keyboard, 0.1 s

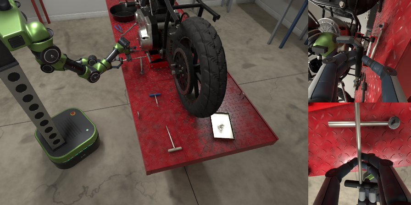R -187 1103 1439, 17 98 6, 20 2 -98, 0, tips 0 -9 145, 12 7 146, -12 6 146. L -259 1108 1411, 97 -14 19, 16 98 -9, 10, tips 0 13 144, 12 -14 146, -12 -14 146. Base. Camera 1906, 2 76 65, 100 -2 0

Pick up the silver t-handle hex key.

R> a2 s1 i1 q1 l1 L> a9 s1 k4 l1 x10
